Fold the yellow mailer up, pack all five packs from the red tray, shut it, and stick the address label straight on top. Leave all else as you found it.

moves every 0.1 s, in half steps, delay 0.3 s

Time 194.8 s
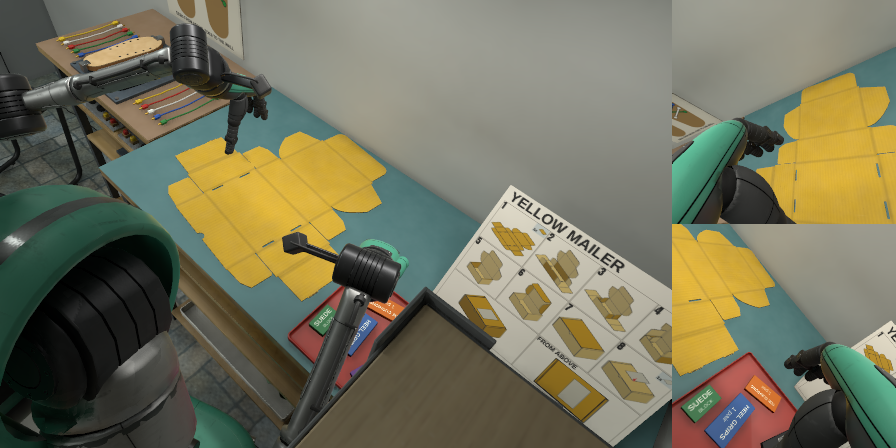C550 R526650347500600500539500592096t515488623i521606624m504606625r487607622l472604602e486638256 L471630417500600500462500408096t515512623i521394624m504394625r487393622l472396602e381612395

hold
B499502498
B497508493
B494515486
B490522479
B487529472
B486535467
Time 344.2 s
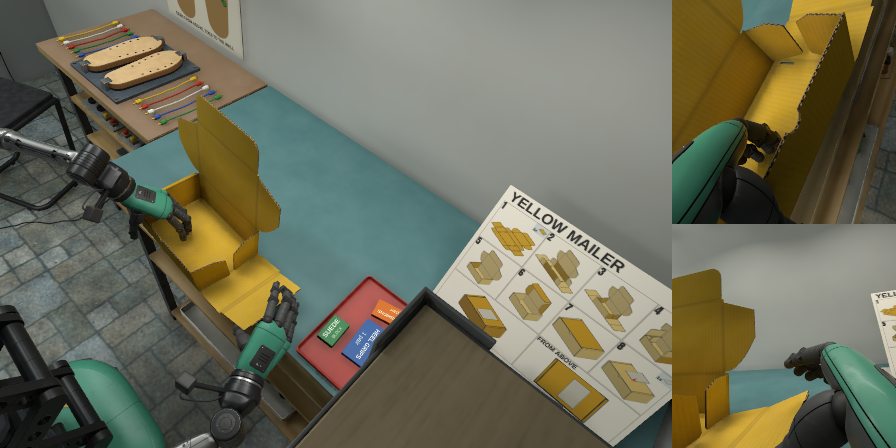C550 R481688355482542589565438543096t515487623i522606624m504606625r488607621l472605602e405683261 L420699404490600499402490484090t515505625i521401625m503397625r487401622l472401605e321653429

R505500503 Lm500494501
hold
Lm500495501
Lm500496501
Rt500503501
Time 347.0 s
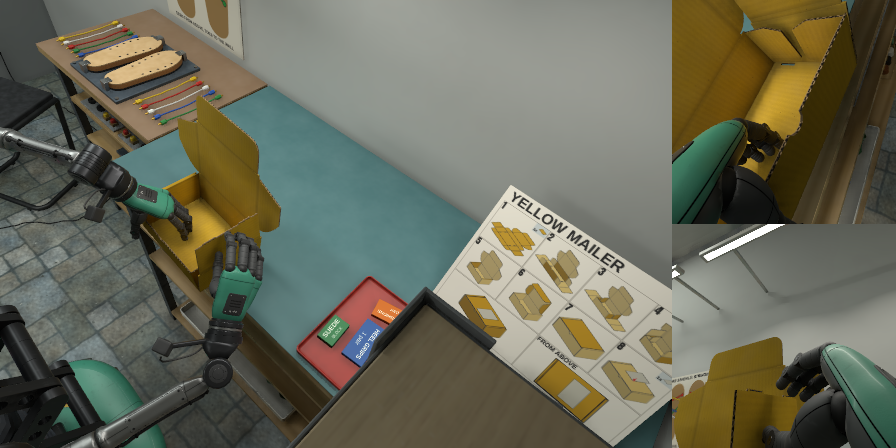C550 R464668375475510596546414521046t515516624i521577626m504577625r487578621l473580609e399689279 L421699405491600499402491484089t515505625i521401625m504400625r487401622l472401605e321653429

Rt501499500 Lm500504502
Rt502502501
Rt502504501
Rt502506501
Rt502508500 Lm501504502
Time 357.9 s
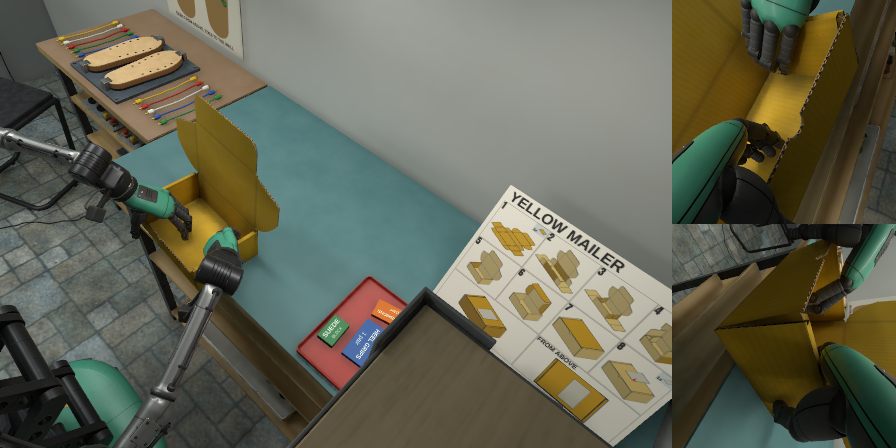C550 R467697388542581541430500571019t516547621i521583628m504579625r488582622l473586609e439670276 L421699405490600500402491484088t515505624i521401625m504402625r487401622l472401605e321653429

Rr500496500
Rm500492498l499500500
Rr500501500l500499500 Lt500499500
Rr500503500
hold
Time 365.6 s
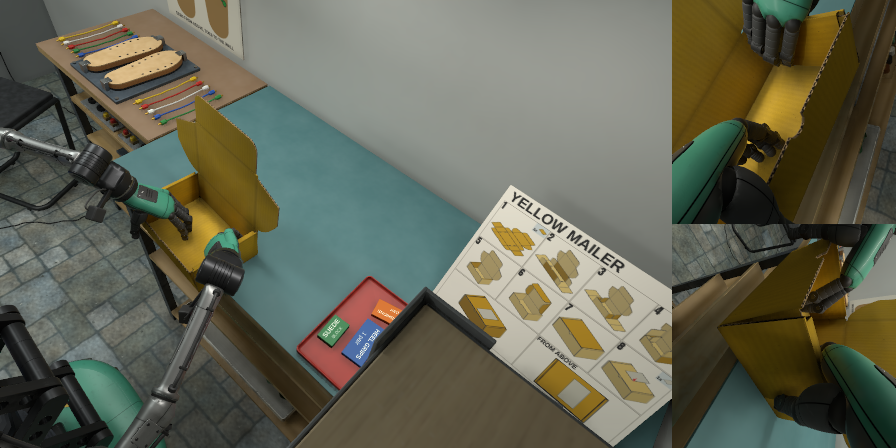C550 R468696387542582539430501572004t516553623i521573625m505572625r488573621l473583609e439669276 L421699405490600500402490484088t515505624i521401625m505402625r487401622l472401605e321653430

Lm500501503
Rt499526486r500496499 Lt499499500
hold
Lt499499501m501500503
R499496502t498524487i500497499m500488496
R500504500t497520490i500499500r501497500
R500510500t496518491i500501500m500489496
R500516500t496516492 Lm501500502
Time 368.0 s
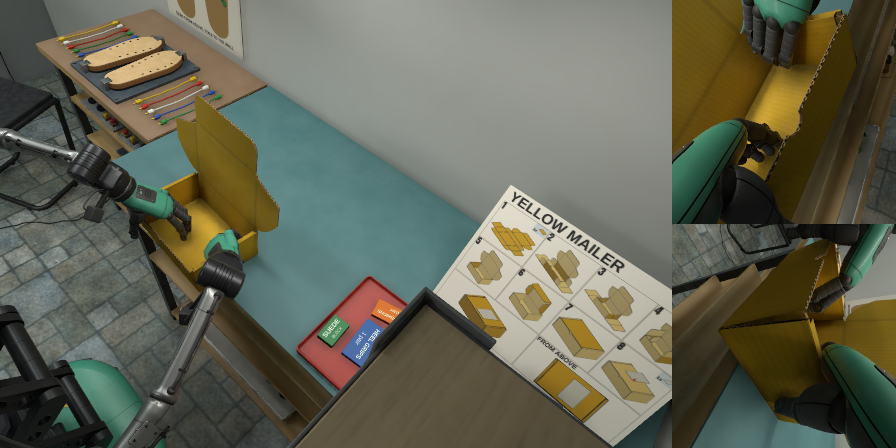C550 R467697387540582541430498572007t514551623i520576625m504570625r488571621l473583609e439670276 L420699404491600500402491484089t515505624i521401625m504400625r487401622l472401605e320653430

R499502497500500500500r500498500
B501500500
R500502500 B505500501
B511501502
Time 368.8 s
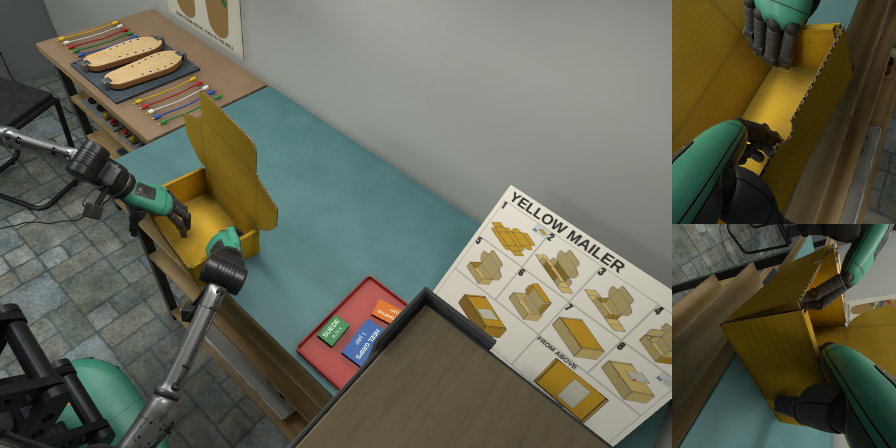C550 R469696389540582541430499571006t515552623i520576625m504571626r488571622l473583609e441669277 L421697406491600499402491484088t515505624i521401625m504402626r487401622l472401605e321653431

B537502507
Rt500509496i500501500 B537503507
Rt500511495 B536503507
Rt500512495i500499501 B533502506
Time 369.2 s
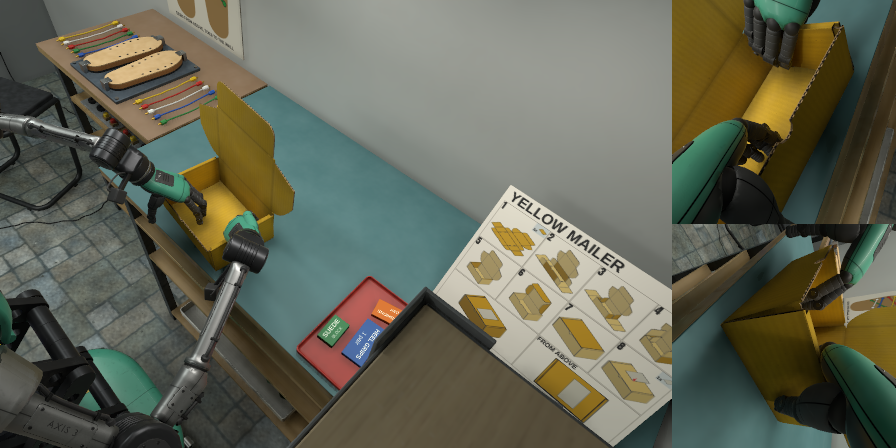C550 R476696402539582541429499570007t515552623i520576625m504571626r488571622l473583609e450669289 L428698417491600499402491482088t515505624i521401625m504402626r487401622l472401605e328653441

Ri500499500 B529501505
B522501505
B515501503
hold
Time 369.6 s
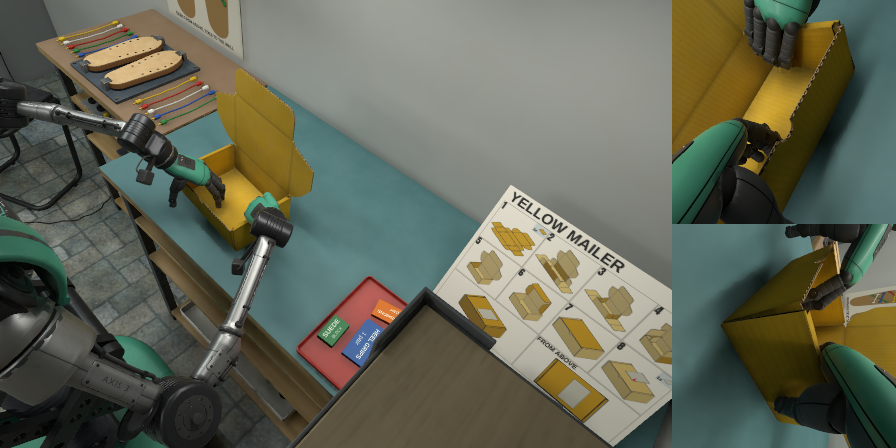C550 R485697416538582542427499569007t515552623i520577625m504571626r488571622l473583609e461669303 L436698431491600499402491480088t515505624i521401625m504402626r487401622l472401605e335653452

hold
hold
L500498497
Rt499507497i501502501
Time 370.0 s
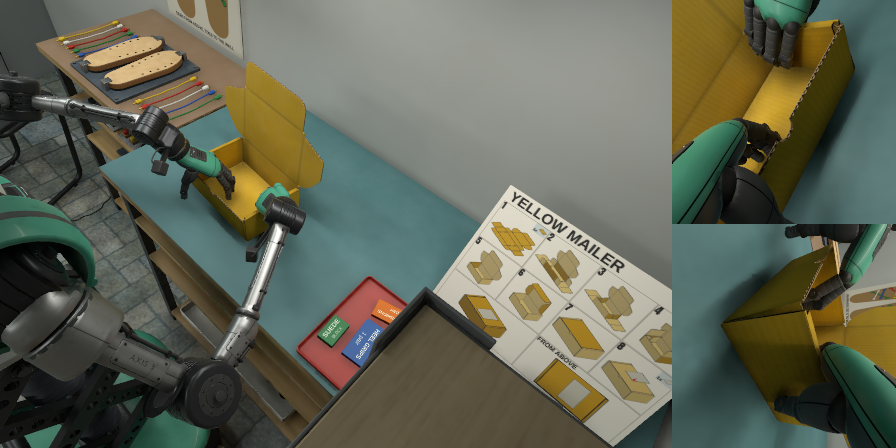C550 R489697422537583542427498568006t515552623i520576625m504571626r488571622l473583609e466669309 L440698437491600498403491479088t515505624i521401625m504402626r487401622l472401605e339653457

Rt499506497i501503500m500493498l500501500
Rt499507497i500502500
Rt499509496i500499500
hold
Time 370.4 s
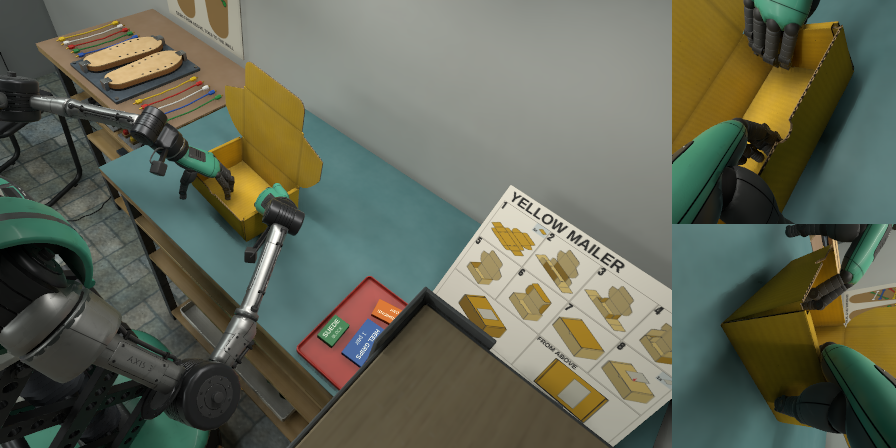C550 R488697422538582542427498568007t514552623i521576625m504571626r488571622l473583609e466669309 L440698436491600499403491479088t515505624i521401625m504402626r487401622l472401605e339653457

Rt499507497i500499500r500499500
R500500500500500500500i500501500
Re483518510
Re459538523
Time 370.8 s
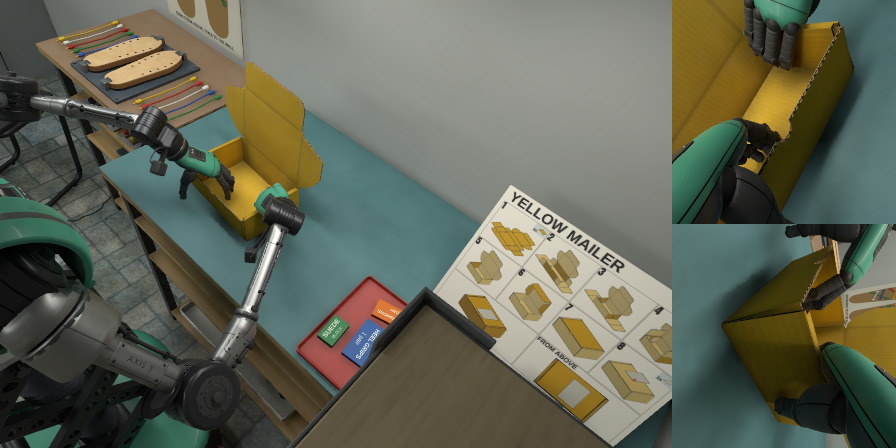C550 R488697422538582542427498568008t514551623i521577625m504571626r488571622l473584609e466669309 L440698436491600499403491479088t515505624i521401625m504402626r487401622l472401605e339653457

Rt499508497i500499500e445548532
Rt499510496i500498500e441546539
Rt500512495i500497500m501493498e439540545
Rt500512495e436534548
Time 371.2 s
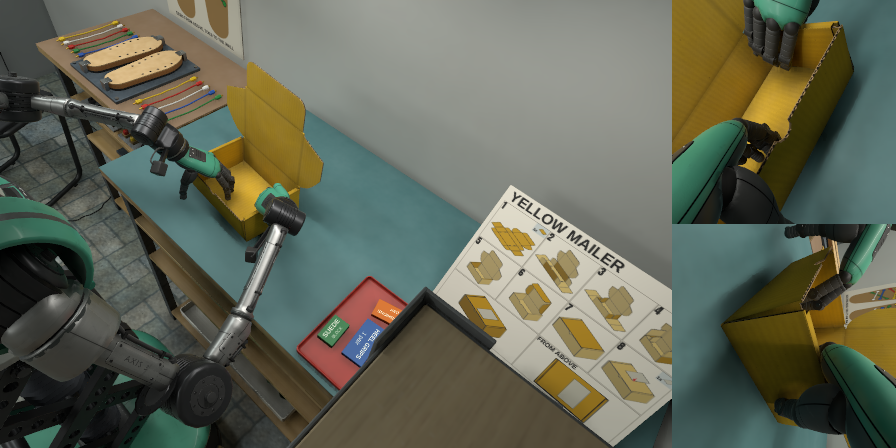C550 R488697422537583542427498568009t514551623i521578625m504570626r488571622l473584609e462673311 L440698436491600499403491479088t515505624i521401625m504402626r487401622l472401605e339653457

Ri500499500e436528552
Rm500492497r500499499e438524556
Re439516558
Re440510560
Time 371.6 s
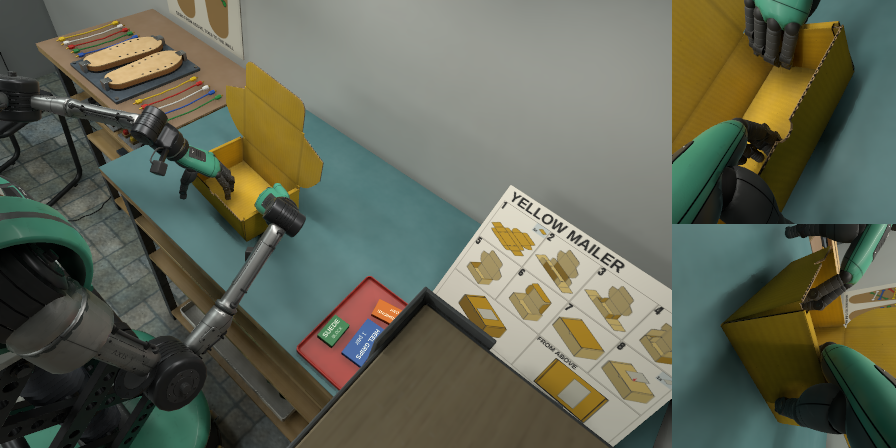C550 R488697422537582543427498568007t514551623i521576625m504571626r488571622l473584609e449682320 L440698436491600499403491479088t515505624i521401625m504402626r487401622l472401605e339653457

Rr500498499e456504545
hold
Rt500509496i500501500
Rt500510496
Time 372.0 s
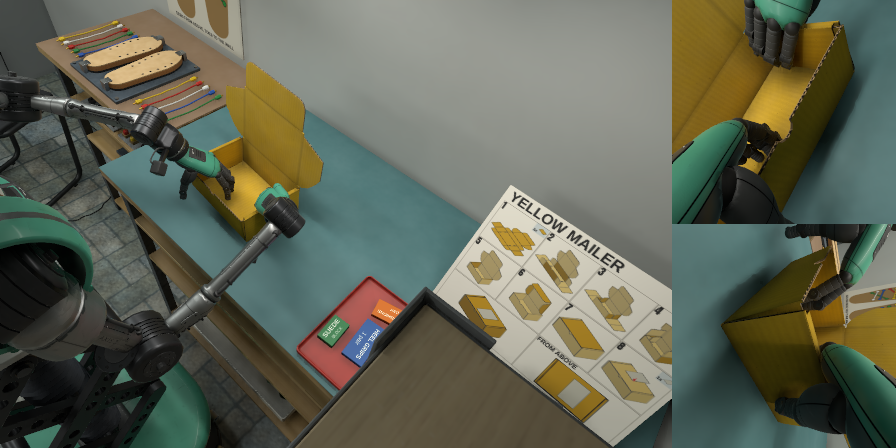C550 R488697422537583542427498568007t513551623i521575625m504571626r488571621l473584609e436685333 L440698436491600499403491479088t515505624i521401625m504402626r487401622l472401605e339653457

Rt500511496
Rt500507497m500494498r500499500 L500496500
Rt500503499m500497499 L498464499
Rt500499500m500501500r500501500 L497422498
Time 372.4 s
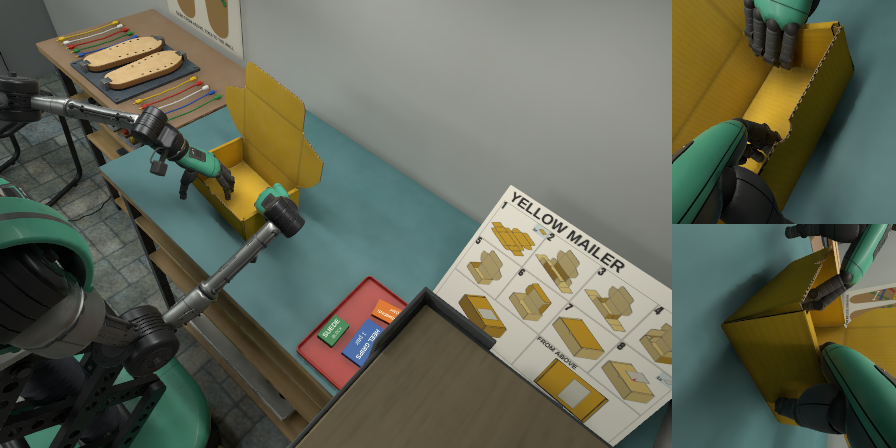C550 R488697422537583542427498568007t514551623i521576625m504570625r488571621l473584609e434686335 L440698436491600499403491479088t515505624i521401625m504402626r487401622l472401605e339653457

Rt500499500i500501500l500501500 L494402501498498499500
R500496500t500499500i500502500m500502500r500502500l500503500 L491408506493496495500
R495462494t499498499i500503500m500502500r500503500l501501500e524496483 L488438521487490491500
R486418488t499494499i500505500m500504500r500505500l501502500e559490461 L486470534482484484500
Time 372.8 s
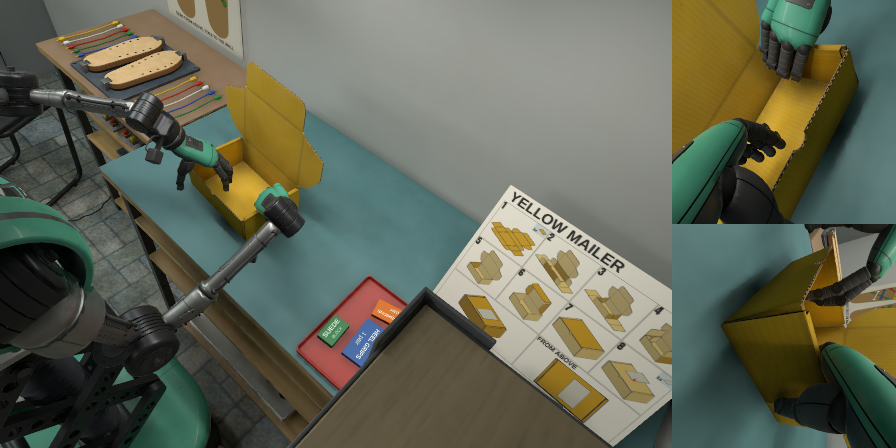C550 R488697422537583542427498568009t514550624i521576625m504571626r488571621l473584609e434686335 L440690436491600499403491479088t515505624i521401625m504402626r487401622l472401605e340651458

R490408473500510503500t501486499i500510500m500509500r500510500l500506498e568486445 L485486541477480481500
R500424456500522510500t501474501i500513500m500512500r500513500l500510497e551488445 L484488543475480480500
R505446452502530514500t501474501i500508500m500508499r500509501l499509497e519496462 L484488543475480480500
R507466456502534514500i500502500m500502499r500503500l499504498e492504480 L484488543477480481500
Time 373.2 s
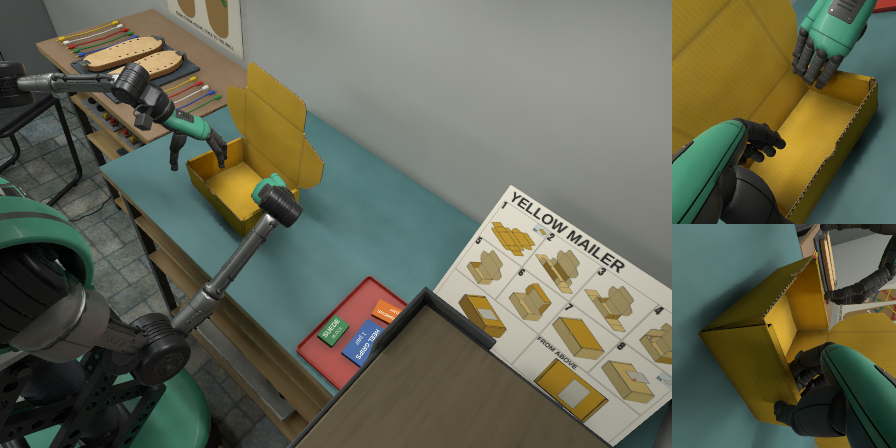C550 R487685420538582542428499569017t513546623i521581625m504575626r488576621l473588609e440685331 L437676441501599488404497471088t515505624i521401625m504402626r487401622l472401605e335647460

R508482461500536514500i500498500m500497500r500498500 L484488543477478481500
R511492464500536514500i500496500m500496500r500497500l500499501 L483488542476478478500
R510498465500536514500t501499501i500496500m500496500r500496500l499500500 L481490540475480480500
R507500466501536513500i500495500m500496500r500496500l500499500e481508482 L482490539477480481500
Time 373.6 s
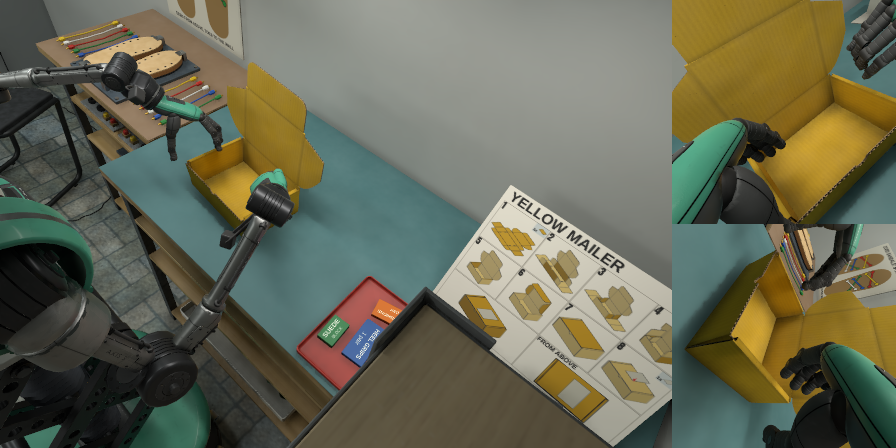C550 R488675410539585534446492584053t514519624i521590625m504584625r488586621l473595607e445684323 L435673449518594471410504456088t515505624i521401625m504402626r487401622l472401605e322647459

R512500459499536512500i500496500m500496500r500496500l500497501e493504465 L488492538477480481500
R520502448499536512500i500495500m500497500r500496500l500497501e494502464 L491494537478480479500
R535502434500536514500i500496500r500496500l500496501e486502471 L497500535478480479500e475496490
R547504420500536514500i500495500l500496501e484502474 L504510532475480480500e484502491
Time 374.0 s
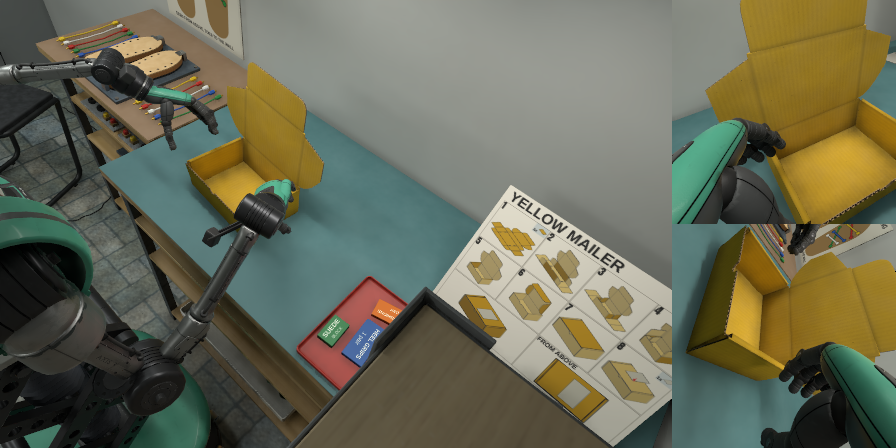C550 R490675402538590524471487595049t515518625i521585625m504579625r488581621l472593607e440686320 L432670458537584459419508442088t515505624i521401625m504402626r487401622l472401605e311645457

R554504411501536513500i500496500l500496501e487502476 L506514529475480480500
R557506406501536513500i500496500l500496500e492502477 L506514526477480481500
R560506405500534514500l500496500e498498482 L507512525477480481500
R563506408498534513500l500496500e505494486 L509512526477480481500
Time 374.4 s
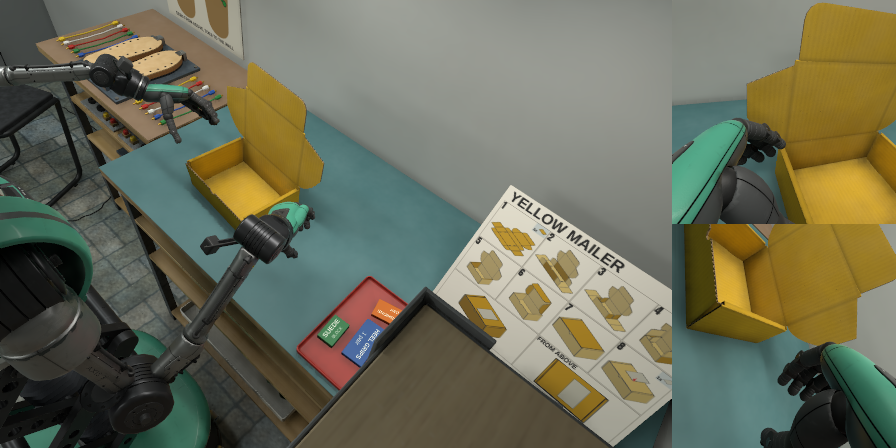C550 R498676386533593514499485599045t515518625i521579625m504577625r488577621l472589609e438686313 L433670465555568452430508429088t515505624i521401625m504402626r487401622l472401605e306645454

R565504409498536513500l500496500e514494488 L507514525477480481500
R566500407498536513500l500496500e521492488 L506514526476478478500
R563500408501536513500l500496500e523492489 L504514525476478478500
R560502408501536513500e521490488 L505512523477480481500
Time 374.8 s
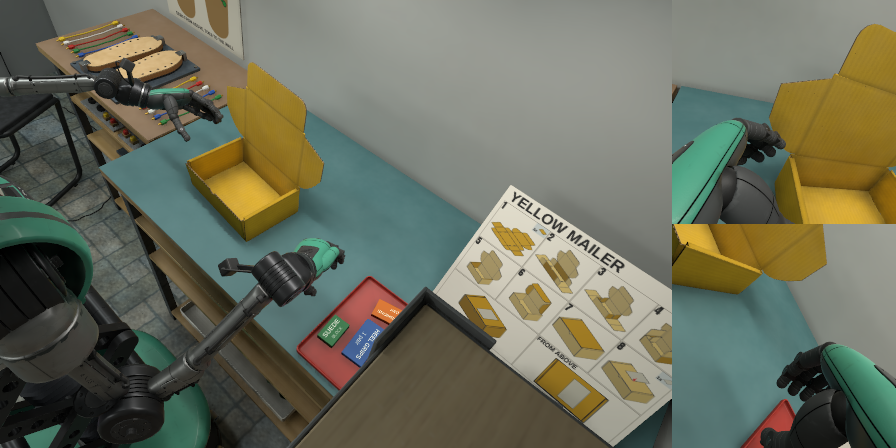C550 R510677365526596507526486595044t515518625i521576625m504577625r488577621l472583609e437686309 L435672471571551451442503419088t515505624i521401625m504402626r487401622l472401605e305649452

R559506407498536513500e524488487 L508514523477480481500
R562504406498536513500e529484486 L510512524478480479500
R562504409499536512500e535482486 L509516526477480481500
R561502411499536512500 L510516527477480481500
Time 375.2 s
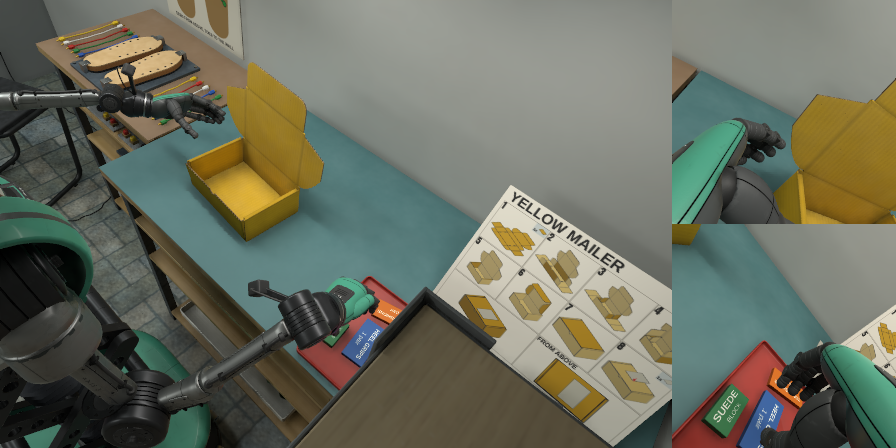C550 R523678345517599502552489585044t515518625i521576625m504577625r488577621l472579609e441684306 L437674476584531456455496411088t515505624i521401625m504402626r487401622l472401605e305654449

R558502411500536514500 L506512519485486487500
R557504410500536514500 L503504507495494494500
R538504439500524507500 L500500500498498499500
R515500476
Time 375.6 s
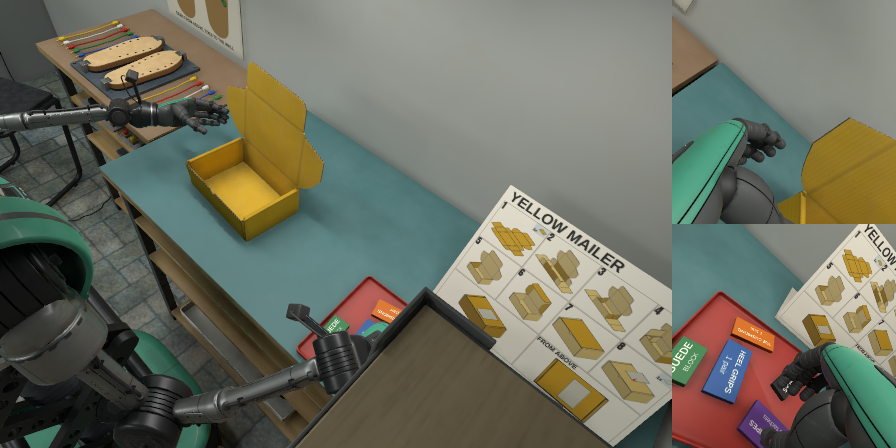C550 R536679325507600499574496567044t515518625i521576625m504577625r488577621l472579609e448680303 L439677482593511465467485407088t515505624i521401625m504402626r487401622l472401605e309664442

hold
R499500502
R500504503t500498500i500501500m500501500r500502500l500502500
R503530517t500493500i500506500m500506500r500506500l501504500
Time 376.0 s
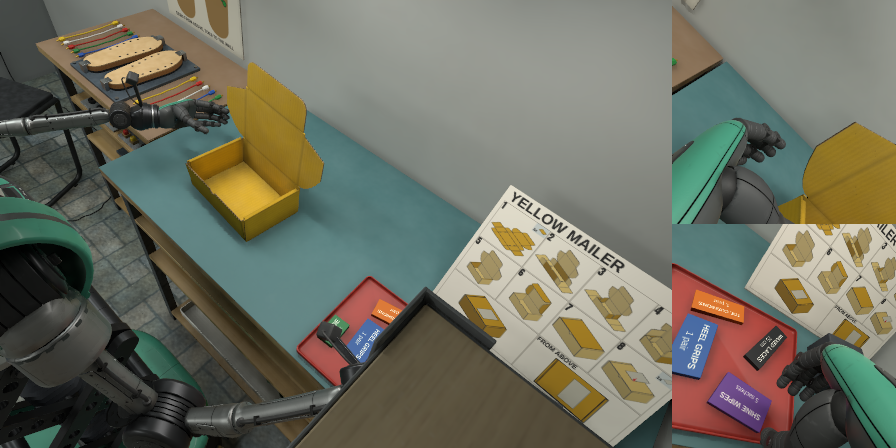C550 R542679314501600499583500556044t515518625i521576625m504577625r488577621l472579609e454677300 L439677482594510466468485407088t515505624i521401625m504402626r487401622l472401605e310667440

R507562535l501504500
R507580535l500504500
R504582522
R500566507
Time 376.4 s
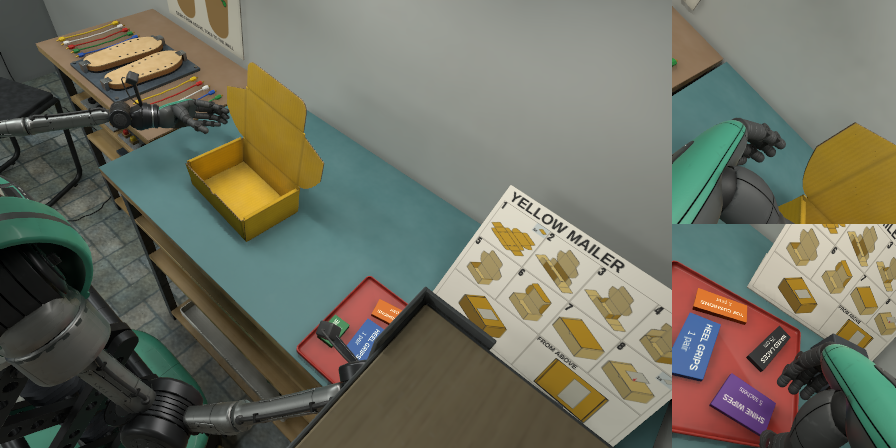C550 R542682316502600498582500557048t515516625i521578625m504578625r488579621l472581609e453677301 L439677482594510466468485407088t515505624i521401625m504402626r487401622l472401605e310667440

R498542499l500501500
R498520499 L500498500
R500508500
Rt499500500
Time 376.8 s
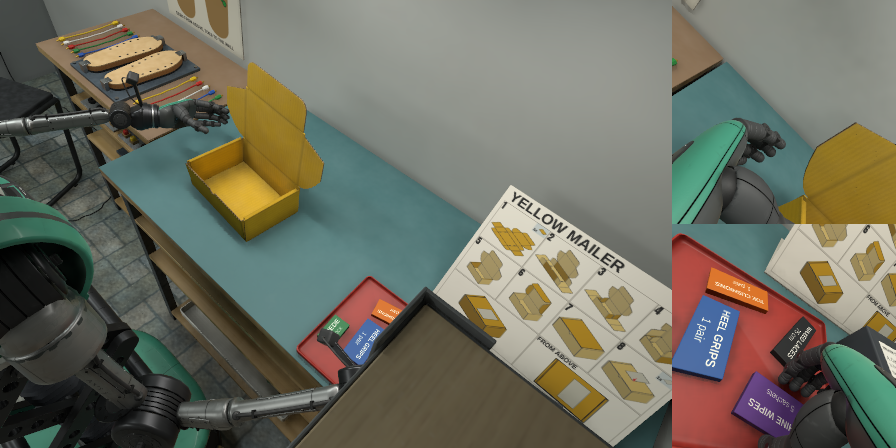C550 R543699321501600498582500557056t515511625i521582625m504583625r488582621l472584609e447681303 L439677482594510466468485407088t515505624i521401625m504402626r487401622l472401605e310667440

hold
Rt500502500i500498500m500498500r500498500l500498500
Rt500505500i500495500m500495500r500495500l500495500
Rl500495500
Ri500495500m500495500r500495500l500495500
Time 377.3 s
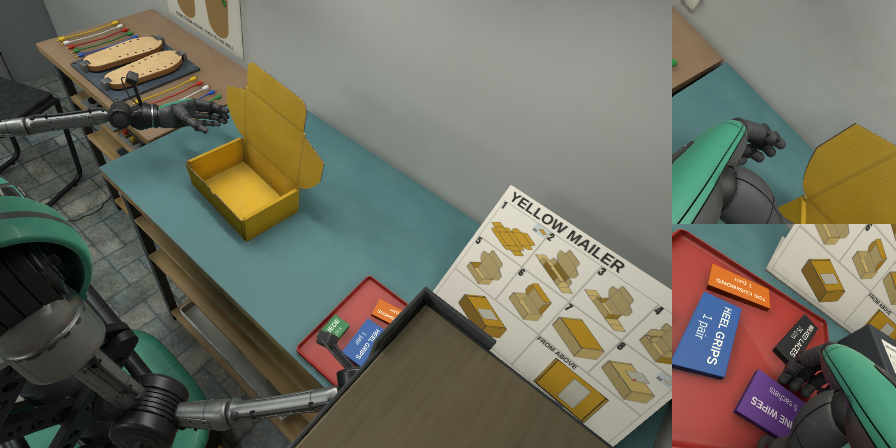C550 R543700321502600498583500556057t515510625i521582625m504583625r488582621l473585609e447681303 L439677482594510466468485407088t515505624i521401625m504402626r487401622l472401605e310667440

Ri500495500m500495500r500495500l500495500
Rt500505500i500495500m500495500r500495500l500495500
R500508500499500502500t500505500i500495500m500495500r500495500l500495500
Rt500501500i500495500m500501500r500495500l500495500
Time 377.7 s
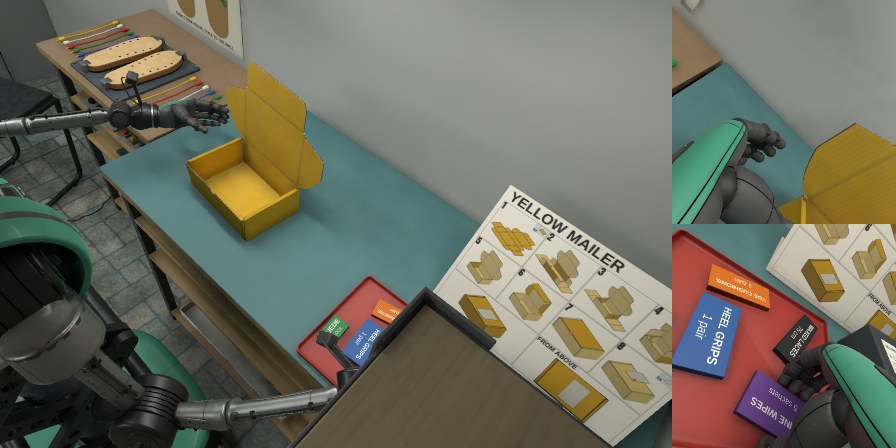C550 R543700321502600498583500556052t515511625i521579625m504578625r488577621l473580609e447681304 L439677482594510466468485407088t515505624i521401625m504402626r487401622l472401605e310667440

Ri500495500m500501500r499500500l500495500
R498502499i500495500r500501500l500495500
R498494499i500495500l500495500
R500470500t500502500i500499500l500498500
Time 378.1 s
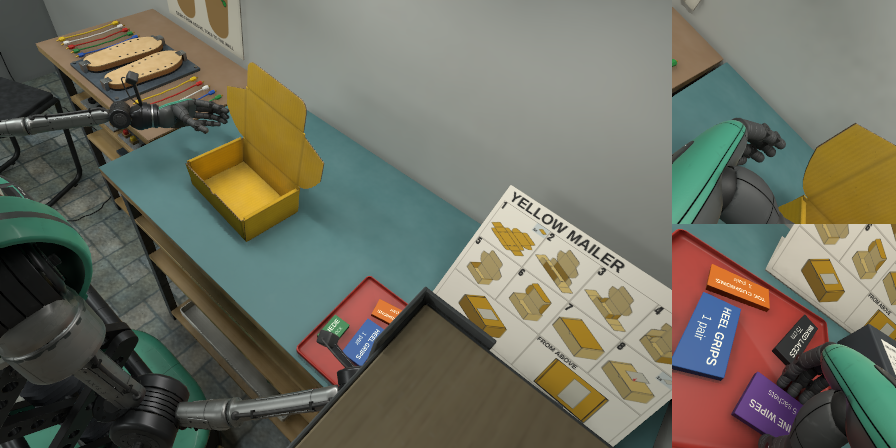C550 R544700321502600498583500556049t515512625i521576625m504574625r488572622l472573609e447681304 L439677482594510466468485407088t515505624i521401625m504402626r487401622l472401605e310667440

R503442500t500507499i500499499m500498499r500499500l500503500e522488503
R502450501t501512499i500496499m500497499
R500478500t501514499i500493499r500498500
Rt500512499m500497500
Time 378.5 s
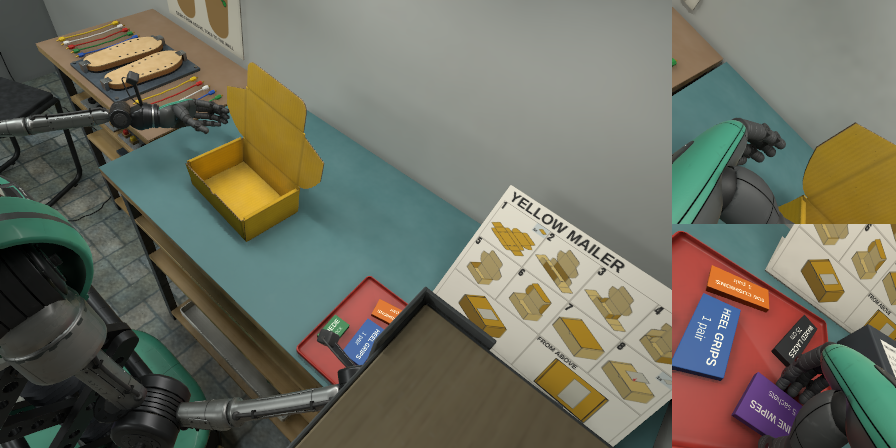C550 R543697321501600498583500556048t515511625i521574626m504575625r488573622l472567609e448681303 L439677482594510466468485407088t515505624i521401625m504402626r487401622l472401605e310667440

Rt500512499i500491499m501495500l500499500
Rm501495499r500498500
hold
R498498499
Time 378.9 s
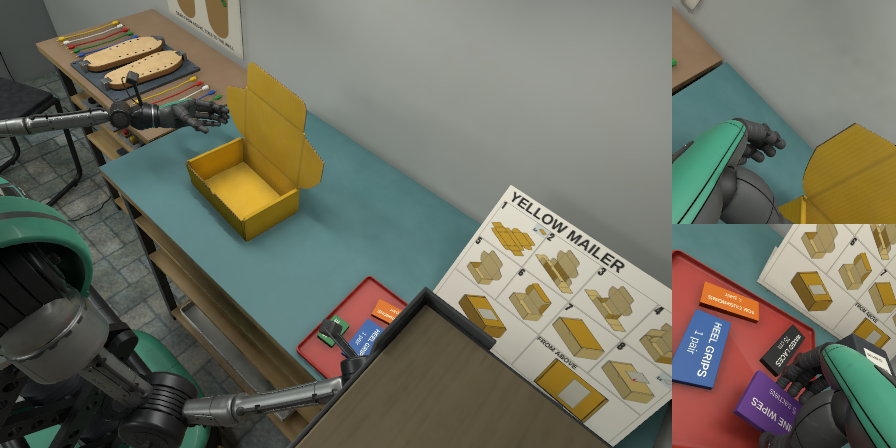C550 R544691321501600498583500556046t515514624i521575626m504575625r488572622l472571609e450679304 L439677482594510466468485407088t515505624i521401625m504402626r487401622l472401605e310667441

R498496496
hold
hold
hold
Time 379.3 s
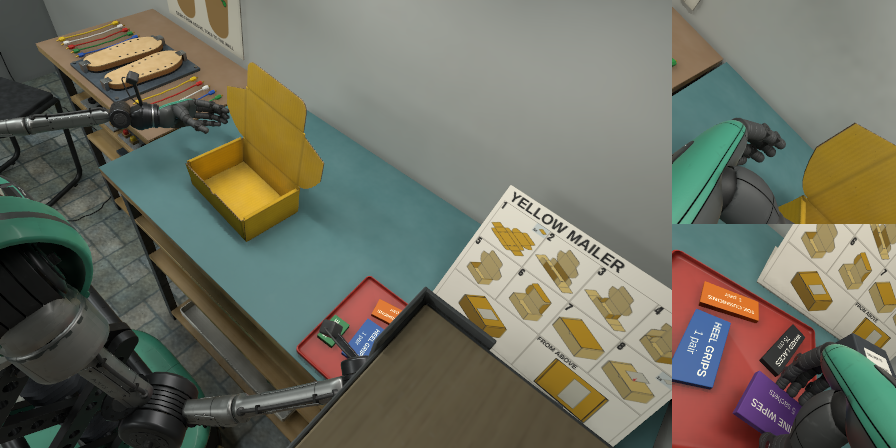C550 R544691321501600498583500556045t515514625i521574626m504574625r488571622l472570609e450679304 L439677482594510466468485407088t515505624i521401625m504402626r487401622l472401605e310667441

R477472535500498500500
R453444570500496500500
R443436584500496500500t501513499i499493499r500498499
R440444585500494500500
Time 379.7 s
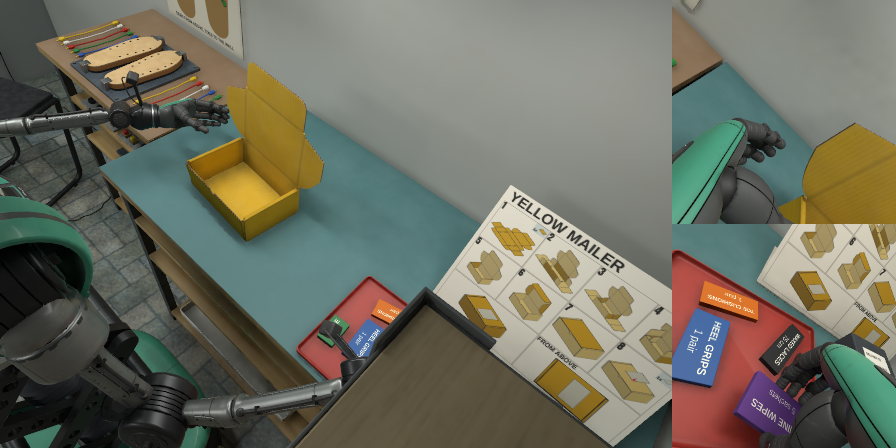C550 R543690321501600498583501556045t515514625i521574626m504574625r487571622l472570609e450679304 L439677482594510466468485407088t515505624i521401625m504402626r487401622l472401605e310667441

R434464586502494501500
R432482589502494501500t501513498r500501500
R431494593502494501500
R429498597499494502500e476516534
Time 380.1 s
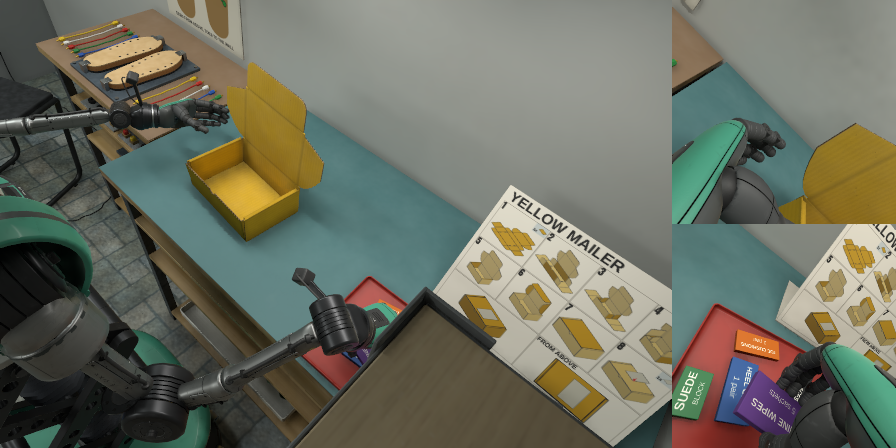C550 R531678339502600497580500560045t515514625i521574626m504574625r487569621l472570609e449681308 L439677482594510466468485407088t515505624i521401625m504402626r487401622l472401605e310667440

R432498599499494502500
R436498600502494501500
R437496595502494501500
R434494593502494501500e500498514
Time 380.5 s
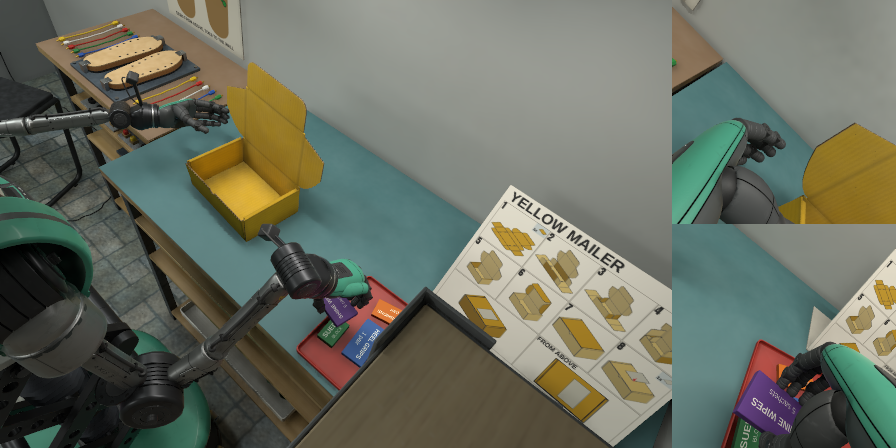C550 R516677359502600497578500563045t516514624i521574626m504574625r487570621l472570609e444684314 L439677482594510466468485407088t515505624i521401625m504402626r487401622l472401605e310667440

R434494593500494500500e508496513
R437494592500494500500e507496527
R437496592502494501500e516494526
R438496591502494501500e515492530
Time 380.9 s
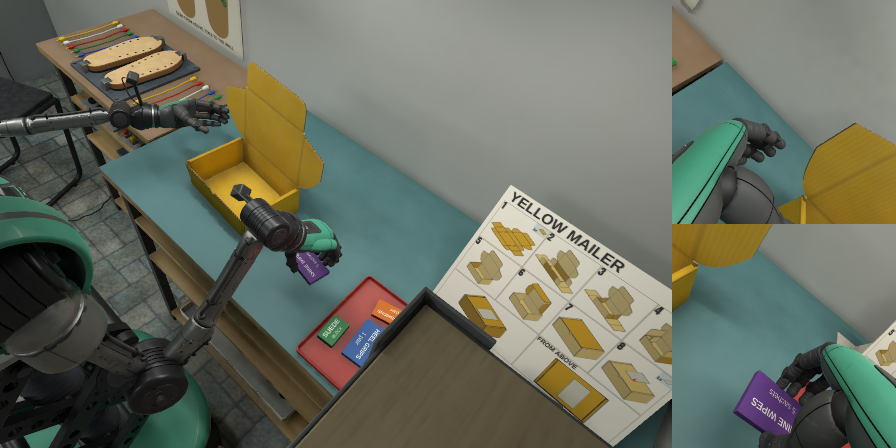C550 R502676380502600498575500566045t516514624i521574626m504574625r487570621l472570609e442685320 L439677482594510466468485407088t515505624i521401625m504402626r487401622l472401605e310667440

R436500590502494501500e516490536
R436502590502494501500e517486539
R436502590500494500500e520482541
R436500590500494500500e519478546
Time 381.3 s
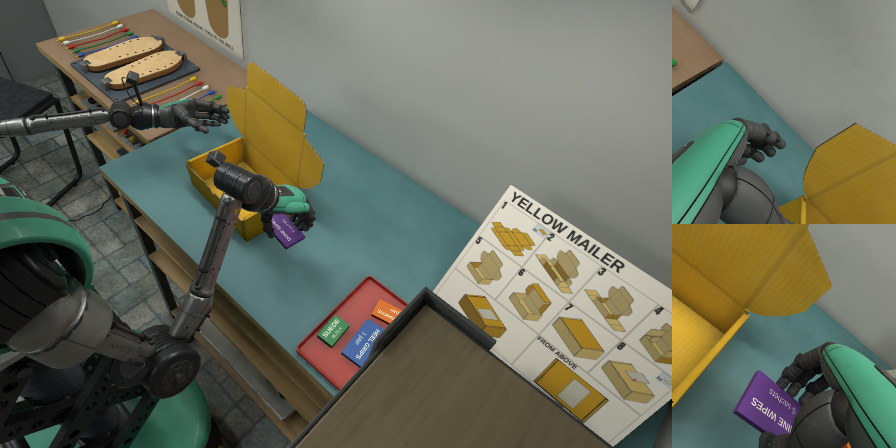C550 R489675400502600498572500569045t516514624i521574626m504574625r487570621l472570609e445683326 L439677482594510466468485407088t515505624i521401625m504402626r487401622l472401605e310667440

R435504591502494501500e526472546
R437510592e529468545
R446530589502496501500e523472541
R456552582e522474531
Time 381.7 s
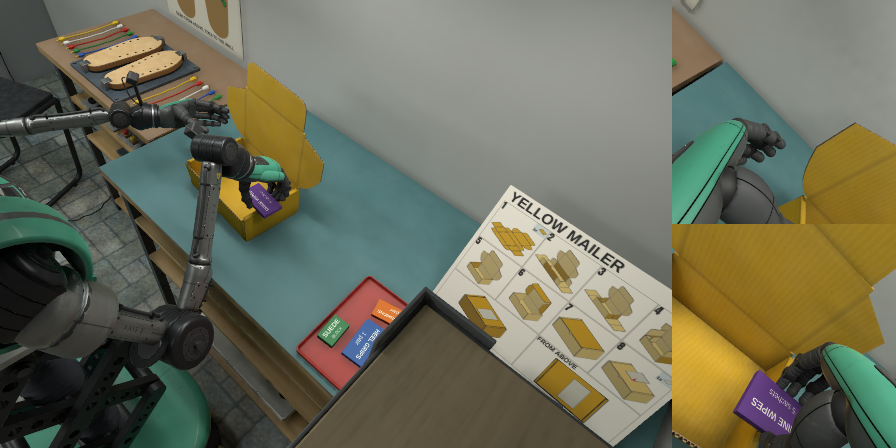C550 R475675420502600497569501572045t516514624i521574626m504574625r487570621l472570609e449679335 L439677482594510466468485407088t515505624i521401625m504402626r487401622l472401605e310667440

R471580558e515488506
R485596531e496508488
R494582513e488516482
R497554505
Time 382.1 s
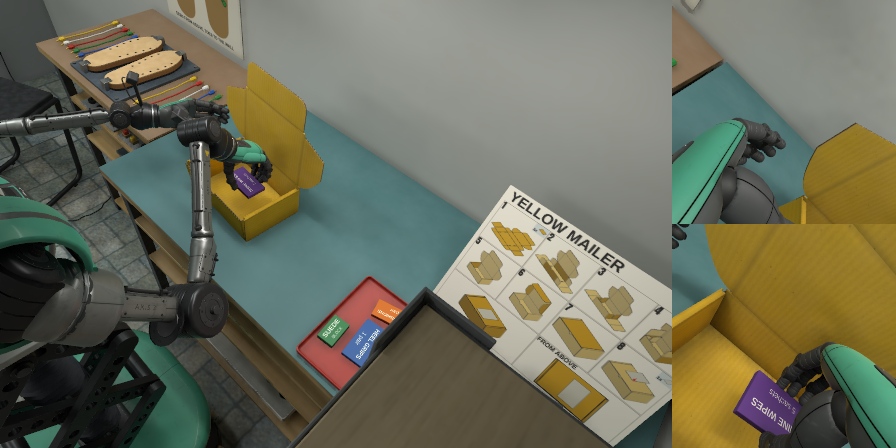C550 R464684438502600497568500574045t516514624i521574626m504574625r487570621l472570609e455673344 L439677482594510466468485407088t515505624i521401625m504402626r487401622l472401605e310667440

R502524501
R500508500
hold
hold
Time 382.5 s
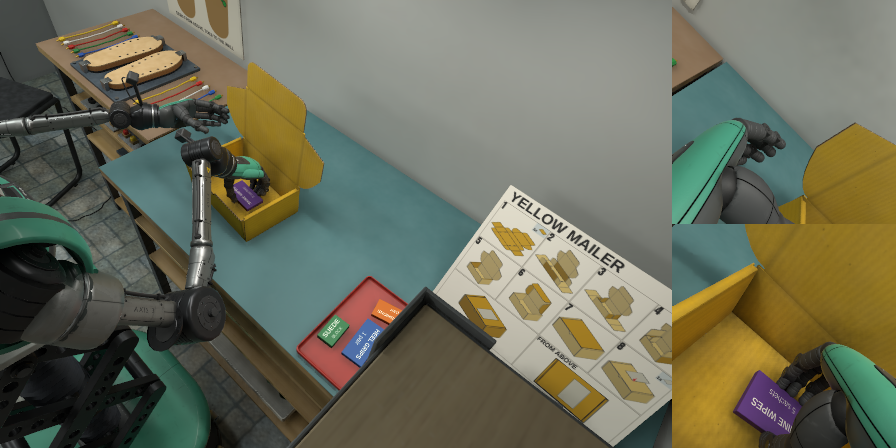C550 R463699441502600498567500574045t516514624i521574626m504574625r487570621l472570609e454674343 L439677482594510466468485407088t515505624i521401625m504402626r487401622l472401605e310667440

Rt500506499i500496499m500498499
Rt501500500i500499500m500499500
Rt500499500i500501500m500501500r500501500l500501500
Rt500499500i500502500m500502500r500502500l500502500
Rt500498500i500503500m500503500r500503500l500503500
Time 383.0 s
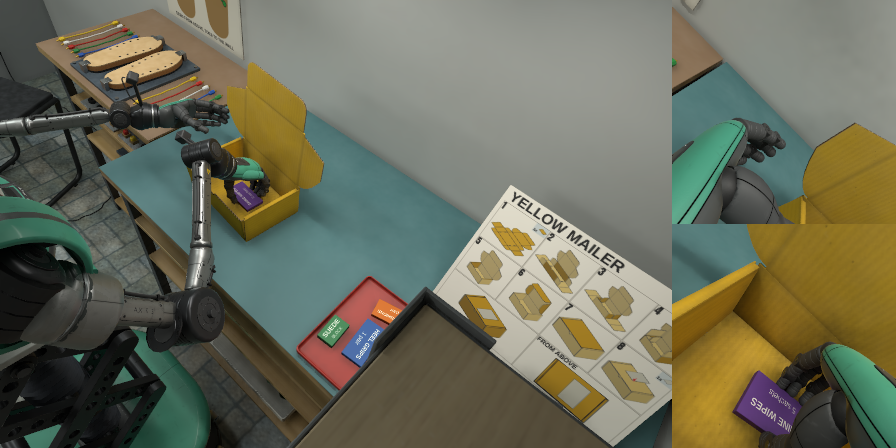C550 R463699441502600498567500574045t516514624i521574626m504574625r487570621l472570609e454675342 L439677482594510466468485407088t515505624i521401625m504402626r487401622l472401605e310667440

Rt500498500i500503500m500503500r500504500l500504500
Rt500493500i500509500m500509500r500513501l500513500
Rt500495500r500513501l500515500
Rt499498500m500506500
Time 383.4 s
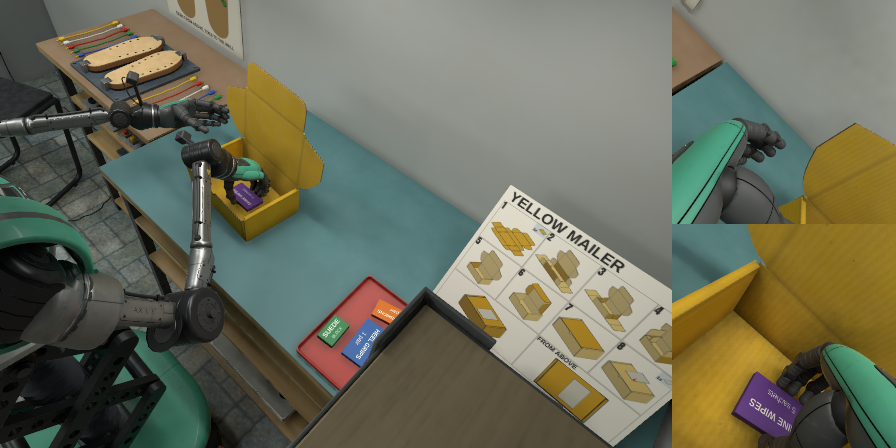C550 R463699441502600498567500574050t516512624i521577626m504576625r487572621l472572609e454675342 L439677482594510466468485407088t515505624i521401625m504402626r487401622l472401605e310667440

hold
R500474497
R497432493
R503408482
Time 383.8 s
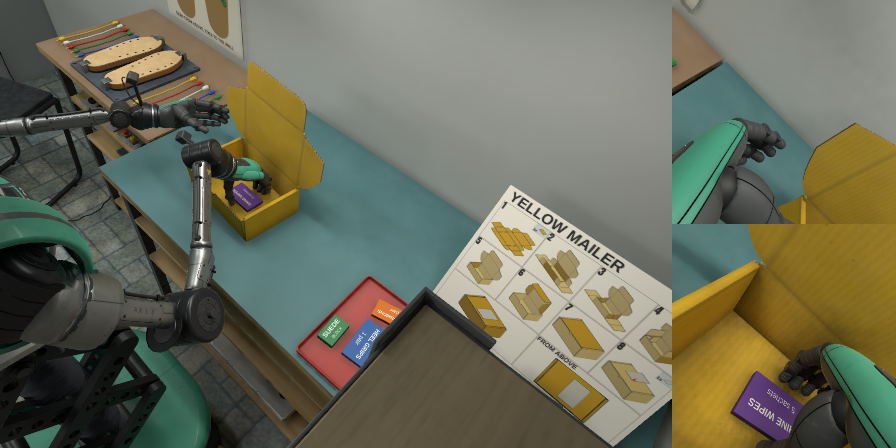C550 R463699441502600498567500574063t516506624i521585626m504584625r487584622l472586609e454675342 L439677482594510466468485407088t515505624i521401625m504402626r487401622l472401605e310667440

R516410464500498500500
R531428443
R544446424
R553470412500498500500
